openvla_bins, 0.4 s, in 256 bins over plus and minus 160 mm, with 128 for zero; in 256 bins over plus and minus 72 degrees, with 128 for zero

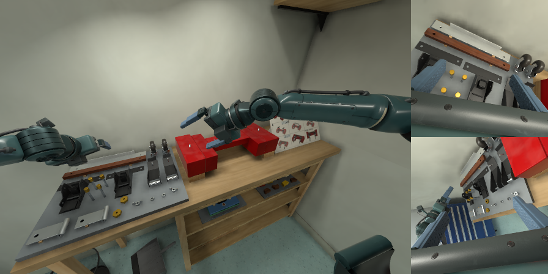R -24 -4 435, -77 34 54, 63 55 54, 110. L -416 58 490, -30 21 93, 85 -38 36, 110. Base. Head -15 31. Camera 524, 0 -86 -52

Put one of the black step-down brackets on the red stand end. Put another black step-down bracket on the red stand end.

131 134 128 121 130 128 255 128 128 128 128 128 128 255 128 128 128 128 128
